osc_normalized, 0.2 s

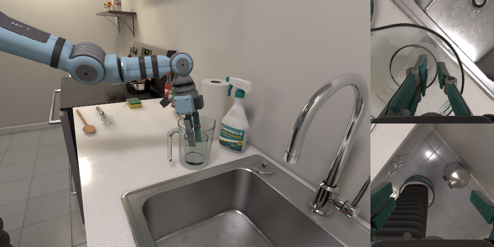R 553 -212 216, 0 0 -100, 0 -100 0, 120. L 503 504 101, 22 -2 -97, -2 -100 1, 17. Camera 643 -69 420, -26 87 -41, 95 30 5

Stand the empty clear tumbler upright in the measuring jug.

[0.000, 0.000, 0.000, 0.000, 0.000, 0.000, -1.00, 0.003, 0.001, 0.006, 0.000, 0.000, 0.000, 0.57]
